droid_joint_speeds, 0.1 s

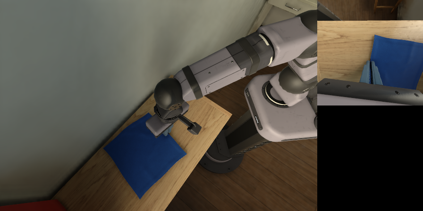R joints -14 30 80 0 70 67, 525 112 1065, 1 0 -100, 81 59 1, 6. Torso joints 855. Camera 557 293 1664, -2 -43 -90, -100 9 -2

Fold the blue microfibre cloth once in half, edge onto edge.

[0.01, 0.03, -0.07, 0.01, 0.06, -0.01, 0.95, 0.000]
